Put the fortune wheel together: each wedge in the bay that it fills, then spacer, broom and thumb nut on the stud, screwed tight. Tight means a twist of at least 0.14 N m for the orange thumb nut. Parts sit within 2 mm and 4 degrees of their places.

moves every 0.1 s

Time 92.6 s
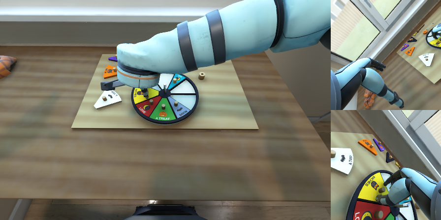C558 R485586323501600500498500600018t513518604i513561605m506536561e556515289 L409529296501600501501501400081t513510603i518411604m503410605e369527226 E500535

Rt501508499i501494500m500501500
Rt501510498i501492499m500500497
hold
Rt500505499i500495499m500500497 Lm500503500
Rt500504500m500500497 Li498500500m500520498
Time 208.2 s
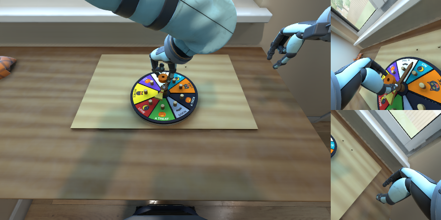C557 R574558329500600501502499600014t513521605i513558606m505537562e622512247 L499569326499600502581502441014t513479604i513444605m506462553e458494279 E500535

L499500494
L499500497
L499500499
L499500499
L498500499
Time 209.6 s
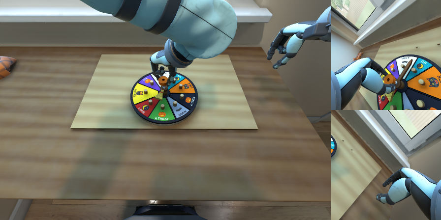C557 R574558328500600501502499600014t513521605i513558606m505537562e622512247 L499570325499600501581502441014t513479604i513444605m506462553e458494279 E500535

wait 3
L499499499
L499500500
hold
L500500499
L500501499
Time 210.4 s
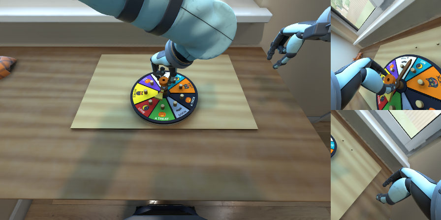C557 R574558328500600501502499600014t513521605i513558606m505537562e622512247 L499571325499600501581502441014t513479604i513444605m506462553e458495280 E500535

hold
L499500499
L499501499
hold
L498500498
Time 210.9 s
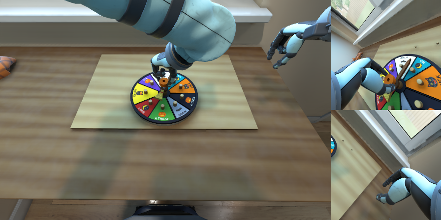C557 R574558328500600501502499600014t513521605i513558606m505537562e622512247 L499572325499600501581502441014t513479604i513444605m506462553e459495280 E500535

L498500498
L499500499
L499500500
L499500500
L499501499
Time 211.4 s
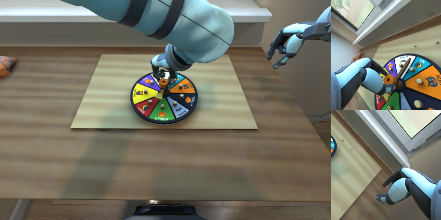C557 R574558329500600501502499600014t513521605i513558606m505537562e622512247 L499573325499600501581502441014t513480604i513444605m506462553e459496280 E500535

hold
L499500499
L499500499
L499500499
L499498499
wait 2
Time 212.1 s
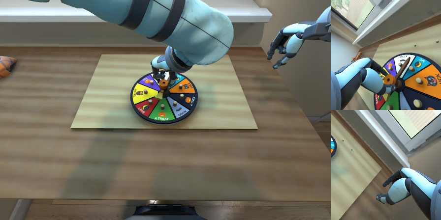C557 R574558329500600501502499600014t513521605i513558606m505537562e622512247 L499574325499600501581502441014t513480604i513444605m506462553e459496280 E500535

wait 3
L499498500t500491498i501508498
Lt500500499i500500499m500500501
Lt500505500i500495500m500500502
Lm500500503
hold
Lm500500502
hold
Lt500498500i500502500m500500502
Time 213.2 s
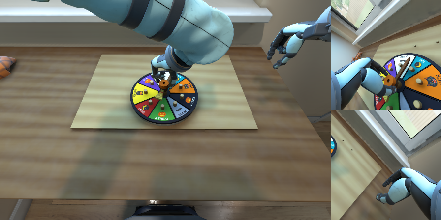C557 R574558328500600501502499600014t513521605i513558606m505537562e622512247 L499574325499600501581502441021t512485604i512439605m506462557e459496280 E500535

Lt501493499i501507499
Lt501488498i501512498
Lt501487498i501512498
Lt498489498i502510498
Lt497489498i503510498
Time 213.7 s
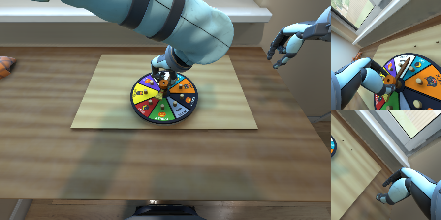C557 R574558328500600501502499600014t513521605i513558606m505537562e622512247 L499573325499600501581502441014t512480604i513444605m506462558e459496280 E500535

L499499499t496489498i504510497m500500501
Lt496488498i504511497
Lt496487498i504511497
Lt497486498i504512497
Lt498485499
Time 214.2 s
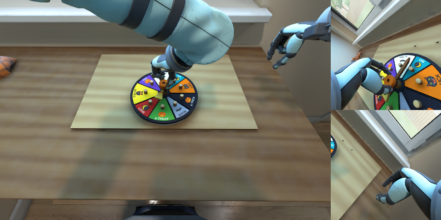C557 R574558329500600501502499600014t513521605i513558606m505537562e622512247 L499574325499600501581502441011t504478604i522447605m506462559e459496280 E500535

Lt499486499i501512498
Lt501486499
Lt496498500i504500500
Lt495501500i504497500
Lt497503500i503496500
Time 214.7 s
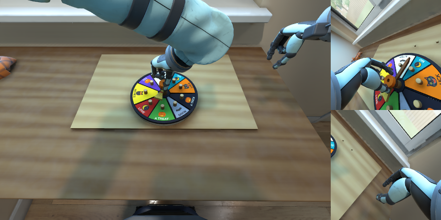C557 R574558329500600501502499600014t513521605i513558606m505537562e622512247 L499574325499600501581502441008t496476605i528449605m506462559e459496281 E500535

Lt503505500i497493500
Lt510507500i490492500
Lt515507500i486493500
Lt513504499i488497500
Lt508498499i493503499
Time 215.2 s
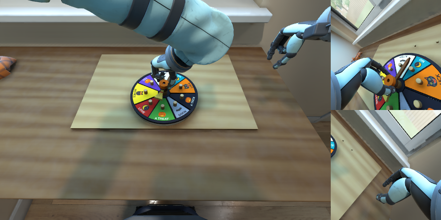C557 R574558329500600501502499600014t513521605i513558606m505537562e622512247 L499574325499600501581502441019t511483605i514440606m506462559e459496280 E500535

Lt504491498i498510498
Lt502488498i501513498
Lt499489498
Li502510498
Lt497489498i503510497
Lt497488498i504510497
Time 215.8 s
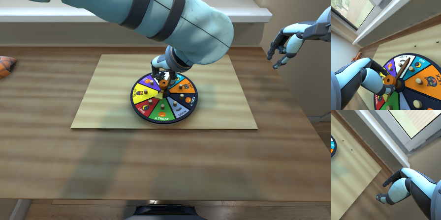C557 R574558329500600501502499600014t513521605i513558606m505537562e622512247 L499574325499600501581502441014t511480604i514445605m506462559e459496280 E500535

Lt496487498i504511497
Lt497486498i504511497
Lt497486498i503512497
Lt499485499
Lt500486499i500512498
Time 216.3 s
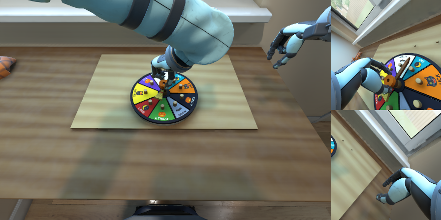C557 R574558329500600501502499600014t513521605i513558606m505537562e622512247 L499574325499600501581502441009t502477605i523448605m506462559e459496280 E500535

Lt497497500i504502500
Lt495500500i505499500
Lt496501500i504497500
Lt501504500i500494500
Lt508506500i493492500
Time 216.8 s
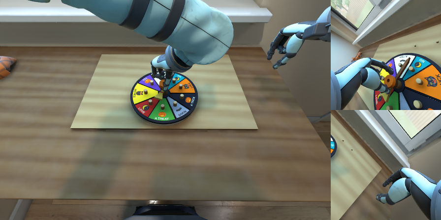C557 R574558329500600501502499600014t513521605i513558606m505537562e622512247 L499574325499600501581502441009t496477605i528447606m506462559e459496280 E500535

Lt514508500i487492500
Lt514506500i486495500
Lt510500499i491501499
Lt505493499i496508499
Lt502488498i500512498
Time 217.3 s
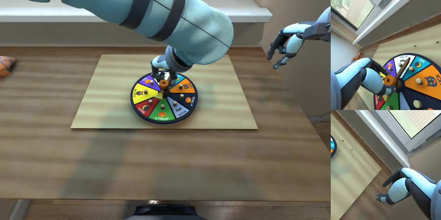C557 R574558329500600501502499600014t513521605i513558606m505537562e622512247 L499574325499600501581502441017t512482604i513442605m506462559e459496280 E500535

Lt499488498i501512498
hold
Lt498489498i503510498
Lt497489498i504510497
Lt496488498i505511497
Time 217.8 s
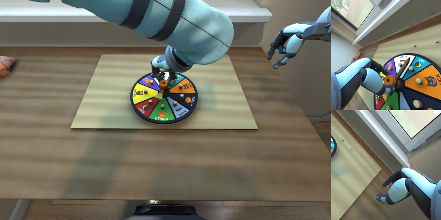C557 R574558328500600501502499600014t513521605i513558606m505537562e622512247 L499574325499600501581502441014t509480605i516445605m506462559e459496280 E500535

Lt496487498i504511497
Lt497486498i503512497
Lt498485498i502512497
hold
Lt496496500i503502500
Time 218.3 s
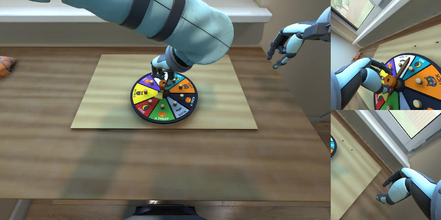C557 R574558329500600501502499600014t513521605i513558606m505537562e622512247 L499574325499600501581502441007t500476604i525450605m506462559e459496280 E500535

Lt496499500i504499500
Lt495500500i504497500
Lt499502500i502496500
Lt505506500i496494500
Lt512508500i489493500
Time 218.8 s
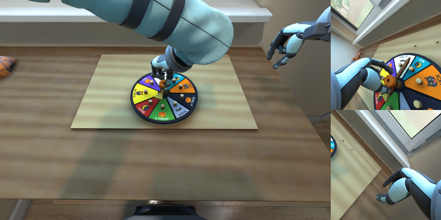C557 R574558328500600501502499600014t513521605i513558606m505537562e622512247 L499574325499600501581502441013t499479605i526445605m506462559e459496280 E500535

Lt515507500i486494500
Lt512503500i489498500
Lt507496499i494504499
Lt503490498i499510498
Lt501487498i500512498
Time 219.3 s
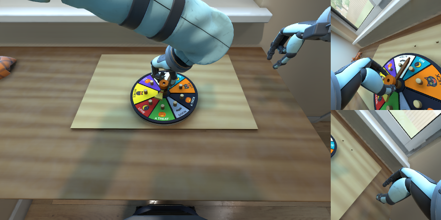C557 R574558328500600501502499600014t513521605i513558606m505537562e622512247 L499574325499600501581502441015t513480604i513444605m506462559e459496280 E500535

Lt498489498i501510498
Li502510498
Lt497489498i504510498
Lt496488498i504511497
Lt496487498i505511497
L499499499t496486498i504512497
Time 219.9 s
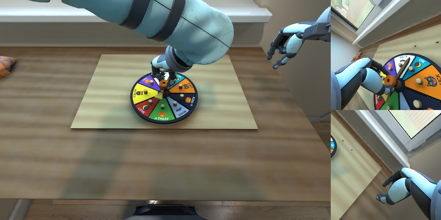C557 R574558329500600501502499600014t513521605i513558606m505537562e622512247 L499574325499600501581502441013t507480605i518446605m506462559e459496280 E500535

Lt497485498i503512497
Li501512497
Lt501486499
Lt496498500i503500500
Lt495500500i504497500
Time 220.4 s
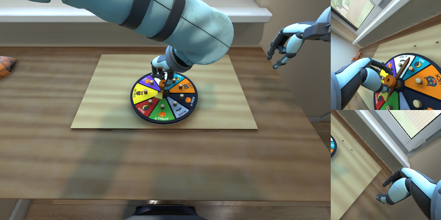C557 R574558329500600501502499600014t513521605i513558606m505537562e622512247 L499574325499600501581502441007t499475605i525450605m506462559e459496281 E500535

Lt497502500
Lt502505500i499494500
Lt509507500i492493500
Lt514507500i486493500
Lt514504499i487496500
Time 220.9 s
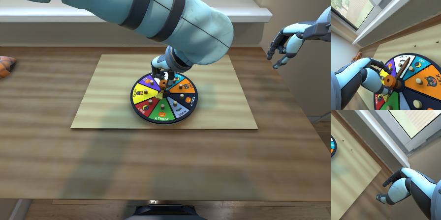C557 R574558328500600501502499600014t513521605i513558606m505537562e622512247 L499574325499600501581502441017t503482605i521442605m506462559e459496280 E500535

Lt509499499i492502500
Lt504492499i497508499
Lt502488498i500512498
Lt499489498i501511498
Li502510498
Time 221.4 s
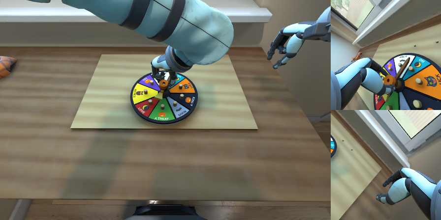C557 R574558329500600501502499600014t513521605i513558606m505537562e622512247 L499574325499600501581502441014t511480604i513444605m506462559e459496281 E500535

Lt498489498i503510497
Lt497489498i504510497
Lt496488498i504511497
Lt496486498i504511497
Lt497486498i504512497
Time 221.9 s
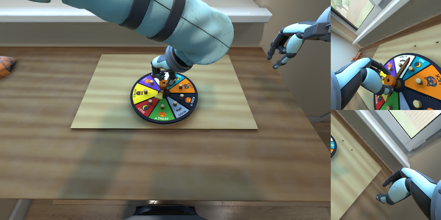C557 R574558328500600501502499600014t513521605i513558606m505537562e622512247 L499574325499600501581502441012t505479604i520446605m506462559e459496280 E500535

Lt498485499
Li501512498
Lt496496500i503502500
Lt496499500i504499500
Lt496501500i504497500
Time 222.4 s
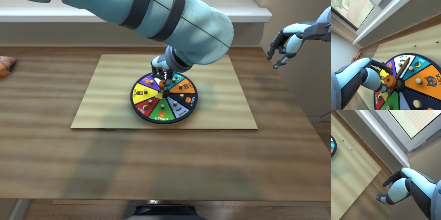C557 R574558329500600501502499600014t513521605i513558606m505537562e622512247 L499574325499600501581502441008t497476605i527449605m506462559e459496281 E500535

L499499499t500503500i501495500
Lt507506500i495493500
Lt513508500i488492500
Lt515507500i486494500
Lt511502499i490499500
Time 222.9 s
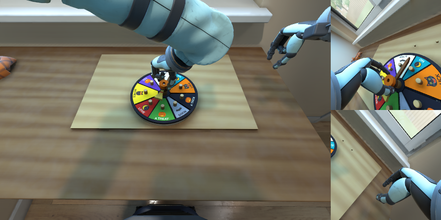C557 R574558328500600501502499600014t513521605i513558606m505537562e622512247 L499574325499600501581502441020t509483605i516440606m506462559e459496281 E500535

Lt506495499i495506499
Lt502489498i499512498
Lt501488498i500512498
Lt498489498i501510498
Li503510498
Lt497489498i504510497
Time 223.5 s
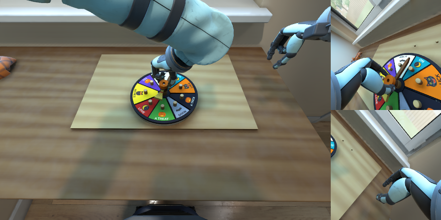C557 R574558328500600501502499600014t513521605i513558606m505537562e622512247 L499574325499600501581502441014t511480604i513444605m506462559e459496280 E500535

Lt496488498i504511497
Lt496487498i504511497
Lt496486498i504512497
Lt497485498i503512497
Li501512497
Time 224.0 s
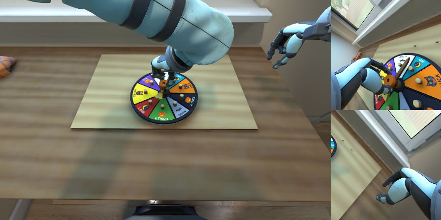C557 R574558328500600501502499600014t513521605i513558606m505537562e622512247 L499574325499600501581502441010t503478605i522448605m506462559e459496281 E500535

Lt501486499
Lt496498500i504500500
Lt495501500i505498500
Lt497502500i503496500
Lt503505500i498494500
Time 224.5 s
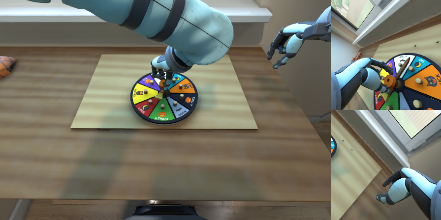C557 R574558329500600501502499600014t513521605i513558606m505537562e622512247 L499574325499600501581502441009t496477605i528448605m506462559e459496281 E500535

Lt510507500i490492500
Lt515507500i486493500
Lt513504499i488497500
Lt508498499i493504499
Lt504491499i498510499
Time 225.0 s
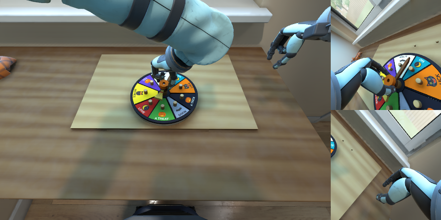C557 R574558329500600501502499600014t513521605i513558606m505537562e622512247 L499574325499600501581502441018t512482604i513441605m506462559e459496281 E500535

Lt502488498i501513498
Lt499489498
Lt498490498
Lt497489498i503510497
Lt497488498i504511497
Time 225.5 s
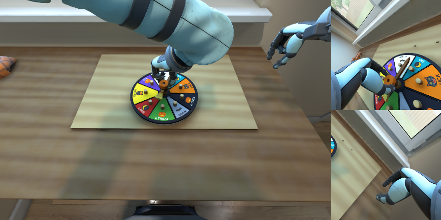C557 R574558329500600501502499600014t513521605i513558606m505537562e622512247 L499574325499600501581502441014t511480604i514445605m506462559e459496280 E500535

Lt496487498i505511497
Lt496486498i504511497
Lt497486498i503512497
Lt499486498i501512497
Lt501486499i500512498
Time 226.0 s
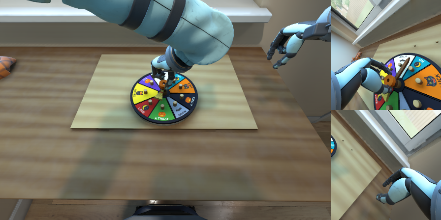C557 R574558329500600501502499600014t513521605i513558606m505537562e622512247 L499574325499600501581502441009t501477604i523448605m506462559e459496281 E500535

Lt497497500i503502500
Lt495500500i504498500
Lt496501500
Lt501504500i500495500
Lt508507500i494493500
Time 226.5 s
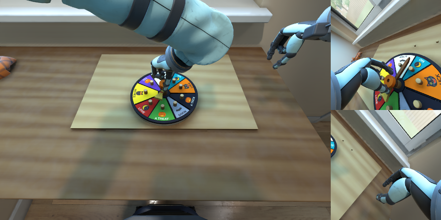C557 R574558329500600501502499600014t513521605i513558606m505537562e622512247 L499574325499600501581502441009t496477605i528447605m506462559e459496280 E500535

Lt514508500i488492500
Lt514506500i486494500
Lt510500499i491500499
Lt505493499i496507499
Lt502488498i500512498
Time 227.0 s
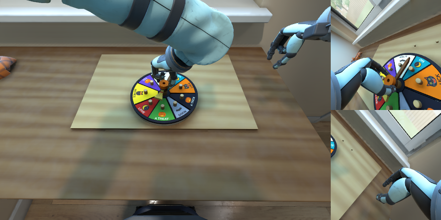C557 R574558329500600501502499600014t513521605i513558606m505537562e622512247 L499574325499600501581502441017t512482604i513442605m506462559e459496280 E500535

Lt499488498i501512498
hold
Lt497489498i502510498
Lt497489498i504510497
Lt496488498i505511497
Lt496487498i504511497
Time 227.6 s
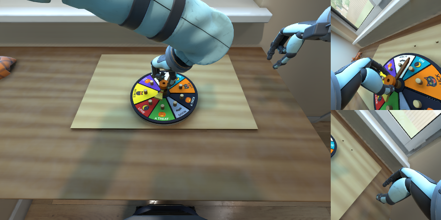C557 R574558328500600501502499600014t513521605i513558606m505537562e622512247 L499574325499600501581502441013t508480605i517445605m506462559e459496280 E500535

Lt497486498i503512497
Lt498485498i502512497
Lt499485499i501512498
Lt496496500i503503500
Lt496499500i504500500
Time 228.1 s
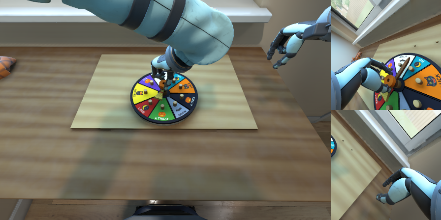C557 R574558329500600501502499600014t513521605i513558606m505537562e622512247 L499574325499600501581502441007t499475605i525450606m506462559e459496281 E500535

Lt496501500i504497500
L499499499t499502500i502496500
Lt505506500i496493500
Lt512507500i489492500
Lt515507500i486494500
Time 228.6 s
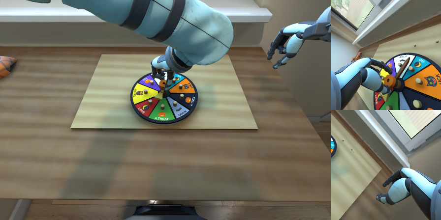C557 R574558328500600501502499600014t513521605i513558606m505537562e622512247 L499574325499600501581502441015t501480605i524443606m506462559e459496280 E500535

Lt512503499i489498499
Lt507496499i494505499
Lt503490498i499510498
Lt501488498i500512498
Lt498489498i501510498
Li502510498
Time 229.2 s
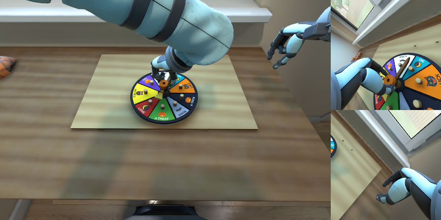C557 R574558328500600501502499600014t513521605i513558606m505537562e622512247 L499574325499600501581502441014t512480604i513444605m506462559e459496281 E500535

Lt497489498i503510498
Lt496488498i504511497
Lt496487498i505511497
Lt496486498i504512497
Lt497486498i503512497
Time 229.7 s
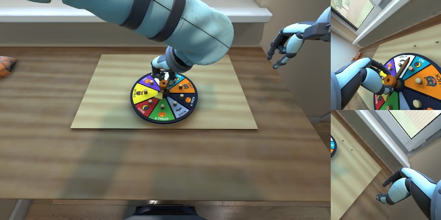C557 R574558328500600501502499600014t513521605i513558606m505537562e622512247 L499574325499600501581502441012t505479605i520446605m506462559e459496280 E500535

Lt499486499i501512498
Lt501486499
Lt496497500i504501500
Lt495500500i505498500
Lt496502499
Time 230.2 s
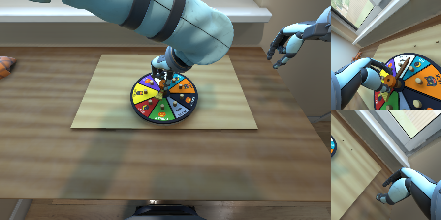C557 R574558329500600501502499600014t513521605i513558606m505537562e622512247 L499574325499600501581502441008t498476605i527449606m506462559e459496281 E500535

Lt502505500i499494500
Lt509507500i492492500
Lt514508500i486493500
Lt514504500i487496500
Lt509499499i492502499
